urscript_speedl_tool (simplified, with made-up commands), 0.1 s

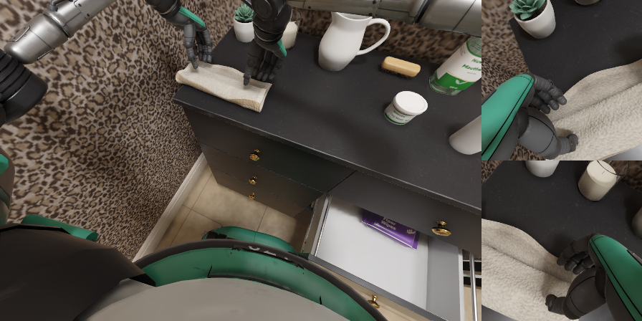R 18 349 433, -34 93 -15, 47 30 83, 47, tips 15 16 124, 21 78 125, 4 78 125, -12 78 122, -28 81 109. L -131 353 513, 6 93 -36, -44 -30 -85, 47, tips 15 -16 124, 21 -78 125, 4 -78 125, -12 -78 122, -27 -80 110. Base. Head 14 55. Camera 1250, -3 89 45, 100 4 0

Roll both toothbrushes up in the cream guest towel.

right: speedl(in_tool([-0.021, -0.006, 0.036, -0.03, -0.05, 0.01]), a=5)
right: rq_move(121)
right: set_thumb([0.000, -0.012, 0.000])
right: set_index([0.000, 0.010, 0.000])
right: set_middle([0.000, 0.011, 0.000])
right: set_ring([0.000, 0.000, 0.000])
right: set_little([0.000, 0.000, 0.000])
left: speedl(in_tool([-0.006, 0.001, 0.036, 0.05, -0.08, 0.02]), a=5)
left: rq_move(120)
left: set_thumb([-0.001, 0.015, 0.000])
left: set_index([0.000, 0.000, 0.000])
left: set_middle([0.000, 0.000, 0.000])
left: set_ring([0.000, -0.011, 0.000])
left: set_little([0.001, -0.011, 0.000])
set_base([0.000, 0.000, 0.00])
set_head([0.00, 0.00])
